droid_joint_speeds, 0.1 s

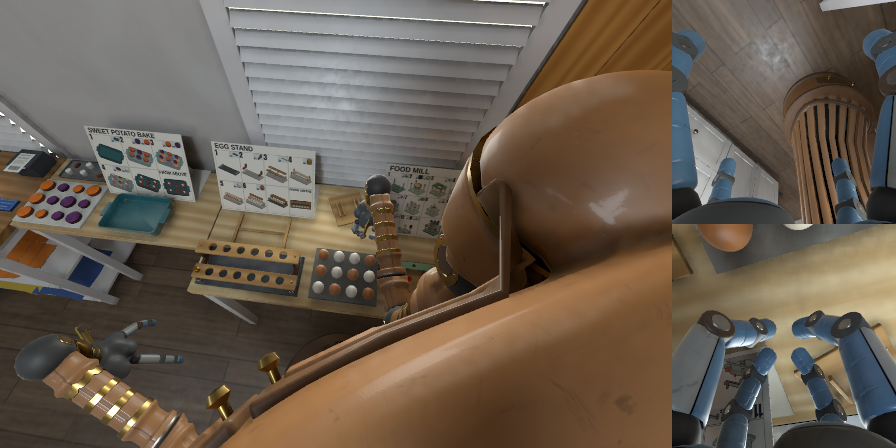R joints 28 -6 0 108 0 -103 -17, 439 -435 57, 0 0 -100, 98 -20 0, 31, tips 0 -25 178, 26 0 178, 0 26 179, -26 0 179. L joints -3 -6 27 119 3 -113 127, 435 417 131, 0 0 -100, 86 -50 0, 195, tips 0 110 179, 110 0 179, 0 -110 179, -110 0 179. Torso joints 563. Base. Camera 89 -37 991, 42 -28 -86, -56 -83 0

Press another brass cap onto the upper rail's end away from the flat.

[0.08, -0.05, 0.14, 0.08, 0.01, -0.03, -0.40, 0.84, 0.000, 0.000, 0.000, 0.000, 0.000, 0.000, 0.000, 0.000, 0.000, 0.000, 0.000, 0.000, 0.00, 0.00, 0.00, 0.00, 0.00, 0.00, 0.00, 0.00, 0.000, 0.000, 0.000, 0.000, 0.000, 0.000, 0.000, 0.000, 0.000, 0.000, 0.000, 0.000, 0.000, 0.000, 0.000, 0.00]
